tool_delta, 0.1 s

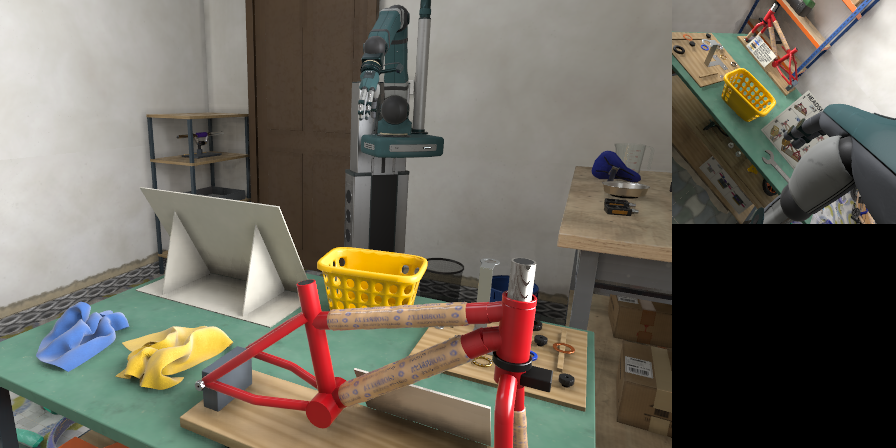R 104 56 1537, -1 100 0, -29 0 -96, 96, tips 15 -12 123, 21 106 124, 4 106 125. Base. Camera 1234, 0 26 97, 100 -2 0

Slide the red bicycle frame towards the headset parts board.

R499500500 B564499478
